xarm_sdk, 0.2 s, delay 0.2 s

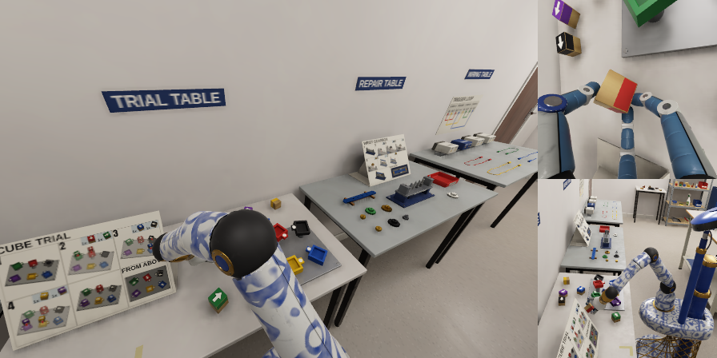R 529 248 74, 50 -28 -82, -76 31 -57, 35, tips 0 -51 146, 12 6 147, -11 7 147. Base. Camera 28 131 678, 84 -20 -50, -23 -97 0
arm.set_servo_cartesian([529.2, 248.2, 73.8, -145.4, -3.2, -114.6])
arm.set_gripper_position(212)
arm.move_thumb(0.0, -50.7, 146.1)
arm.move_index(12.1, 6.4, 146.9)
arm.move_middle(-10.9, 6.7, 147.2)
base.move(0.0, 0.0, 0.0)

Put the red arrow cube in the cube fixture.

arm.set_servo_cartesian([521.6, 241.8, 77.9, -148.6, -18.6, -105.0])
arm.set_gripper_position(123)
arm.move_thumb(0.0, -46.2, 145.9)
arm.move_index(10.6, 2.2, 145.3)
arm.move_middle(-9.8, 3.9, 146.2)
base.move(0.1, -0.1, 0.0)
